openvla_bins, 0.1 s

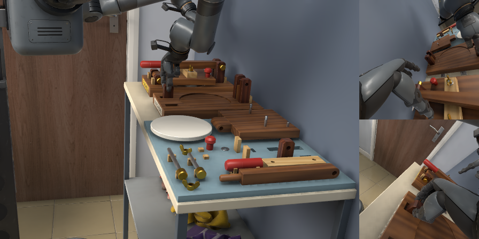R -40 -114 1383, -7 94 34, -23 -35 91, 17, tips 16 29 123, 25 62 125, 6 62 124, -14 43 56. L 82 -288 1580, 10 97 20, -74 -7 67, 71, tips 17 13 122, 29 -106 124, 6 -44 75, -13 -40 67. Base. Camera 1246, 6 -94 -34

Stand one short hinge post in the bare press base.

128 130 129 128 128 128 5 128 128 128 128 128 128 128 128 128 128 128 128 128 128 128 128 128 128 190 128 128 128 128 128 128 128 128 128 128 128 128 128 128 128
